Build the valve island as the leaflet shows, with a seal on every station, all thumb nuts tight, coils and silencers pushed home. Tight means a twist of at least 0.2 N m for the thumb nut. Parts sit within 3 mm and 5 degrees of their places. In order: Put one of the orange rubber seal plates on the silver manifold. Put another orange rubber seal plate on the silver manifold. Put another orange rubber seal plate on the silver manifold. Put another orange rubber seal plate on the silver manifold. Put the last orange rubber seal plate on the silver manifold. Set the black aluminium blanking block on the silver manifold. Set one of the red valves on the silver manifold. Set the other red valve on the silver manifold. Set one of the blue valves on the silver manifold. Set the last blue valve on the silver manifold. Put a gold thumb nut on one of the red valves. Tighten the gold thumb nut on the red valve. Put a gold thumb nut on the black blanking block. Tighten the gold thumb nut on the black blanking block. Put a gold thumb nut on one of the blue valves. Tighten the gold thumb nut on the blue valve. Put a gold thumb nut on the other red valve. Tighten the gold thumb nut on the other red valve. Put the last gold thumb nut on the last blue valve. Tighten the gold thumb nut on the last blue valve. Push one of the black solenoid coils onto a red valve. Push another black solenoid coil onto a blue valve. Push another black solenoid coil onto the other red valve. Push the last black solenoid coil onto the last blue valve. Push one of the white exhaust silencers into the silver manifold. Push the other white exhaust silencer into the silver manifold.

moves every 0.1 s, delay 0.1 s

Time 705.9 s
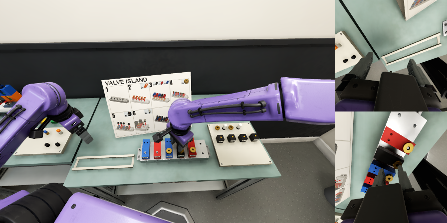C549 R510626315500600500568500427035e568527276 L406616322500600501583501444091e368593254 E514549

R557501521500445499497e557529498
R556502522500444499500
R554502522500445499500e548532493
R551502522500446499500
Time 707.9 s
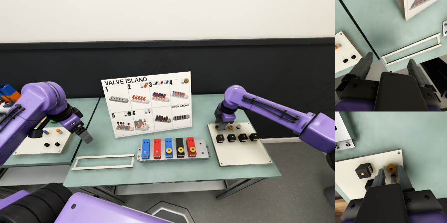C549 R564640349500600501498499600036e603567276 L406616322500600501583501444091e368592254 E514549

R500513500500500500500
R499510500
R499506500
hold
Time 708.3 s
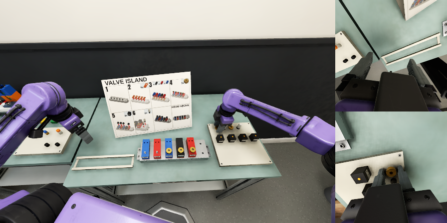C549 R563645349500600501498499600036e603571277 L406616322500600501583501444091e368592254 E514549

hold
R500501500
hold
hold
hold
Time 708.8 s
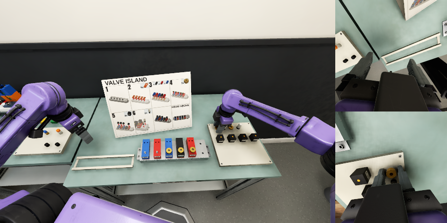C549 R563645349500600501498499600036e603571277 L406616322500600501583501444091e368592254 E514549

R500500500500500500492
hold
R500500500500500500492
hold
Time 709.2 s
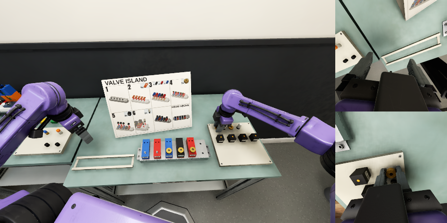C549 R563645349500600501498499600024e603571277 L406616322500600501583501444091e368592254 E514549

R500499500500500500492
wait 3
R500494500
R500488500500499500500
R500480500500498500500
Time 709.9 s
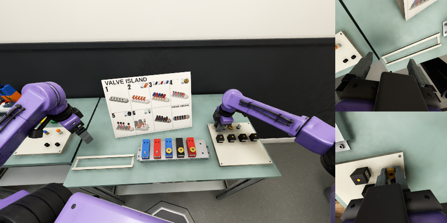C549 R563644349499600501498499600024e603570276 L406616322500600501583501444091e368592254 E514549

R499475499500496500500
R496471496500492500500
R491471492500485500500
R482472484500471500500e506492495
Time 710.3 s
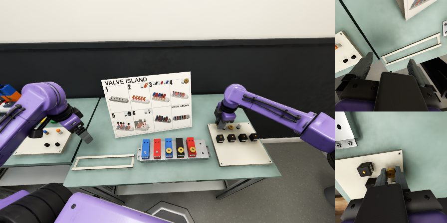C549 R563637349500600501492499600024e603567276 L406616322500600501583501444091e368592254 E514549

R473475476500458500500
R467480472500451500500
R464488471499450500500e501502499
R463492472499451500500
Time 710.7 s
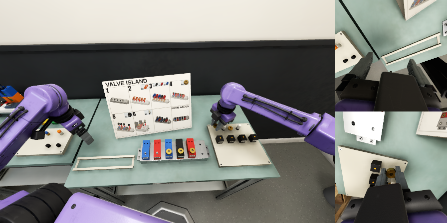C549 R552630340499600501444499583024e605566274 L406618322500600501583501444091e368594254 E514549

R461495472499452500500
R461495472500453500500e495506505
R460495471500453500500
R460495472500453500500
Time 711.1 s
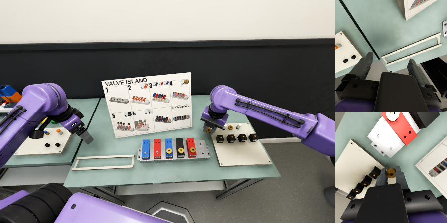C549 R542628331500600500413500549024e605566275 L406617322500600501583501444091e368593254 E514549

R459495474499453501500e487508511
R457496477499452500500
R455497478499451500500
R451499479500449500500e474512518
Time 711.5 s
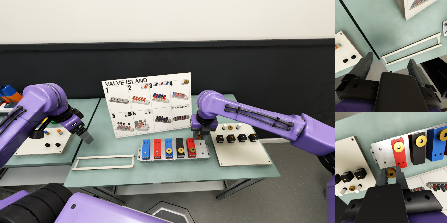C549 R527627322500600499400500490024e599569280 L406617322500600501583501444091e368593254 E514549

R447499479500448501500
R444500480500446501500e464517520
R443500482500445501500
R444501483500445500500e457518518
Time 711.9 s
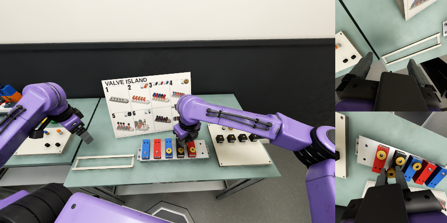C549 R512626316500600499418499442024e591572285 L406617322500600501583501444091e368593254 E514549

R445501483500447500500
R449501485500451501500
R455501487500455501500e461516509
R464501490500462501500
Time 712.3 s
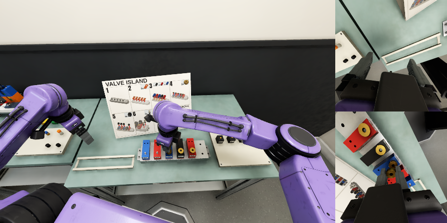C549 R496628312501600499464499407024e577578290 L406618322500600501583501444091e368593254 E514549

R473501493500469501500
R481505495500477500500
R488509497500484500500e488514501
R493510499501489500500
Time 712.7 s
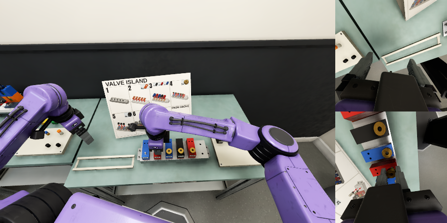C549 R487628310501600499499499400024e567582292 L406617322500600501583501444091e368593254 E514549

R496509500
R498505501500496500500
hold
hold
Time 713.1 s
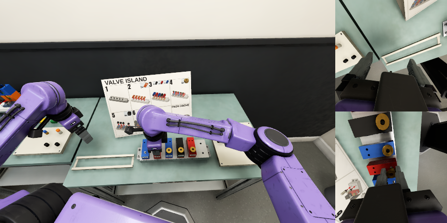C549 R486629310501600499506499400024e566583292 L406615322500600501583501444091e368592254 E514549

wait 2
R500502499500500500490
R499503499
R499505498
R500506499
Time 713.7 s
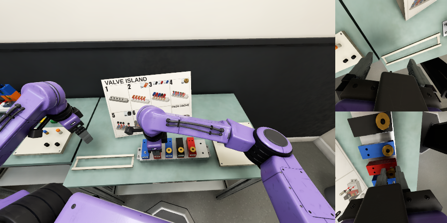C549 R485630310501600499506499400024e565584292 L406616322500600501583501444091e368592254 E514549

R500506499
R501506500
R500505499
R500505499500501501500
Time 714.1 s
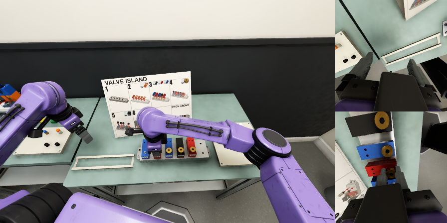C549 R486632310501600499506499400024e566585292 L406616322500600501583501444091e368592254 E514549

R499503499500506501500
R499503499500513500500
R499503499500522500500e500496500
R499504499500531500500
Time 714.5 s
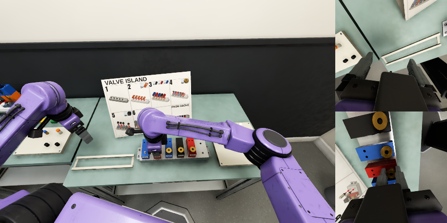C549 R485632310501600500498500400024e566584292 L406616322500600501583501444091e367592255 E514549

R499504499500543500500e501490501
R499503499500553500500
R499503500499560500500e502482502
R500503500499563501500
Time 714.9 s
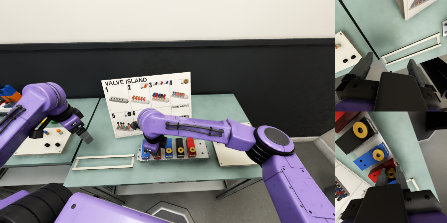C549 R485633309501600500453500412024e566579292 L406616322500600501583501444091e367593254 E514549

R500504500499564501500e501481501
R500504500500564500500
R500504500500564500500e499479500
R500503499500564500500
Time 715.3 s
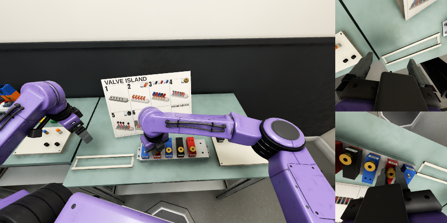C549 R484632310500600499411499455024e566573293 L406615322500600501583501444091e367592255 E514549

R500503499499564500500e498480499
R500503499499564500500
R500503499499564500500e497479499
R500503499500564500500
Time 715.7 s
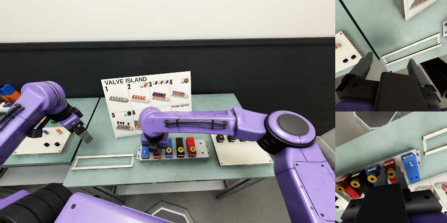C549 R484632310499600500405499532023e566563292 L406615322500600501583501444091e367592255 E514549

R500503499500564500500e495477497
R500503498500564500500
R500503498500564500500e493477495
R500503498499565500500
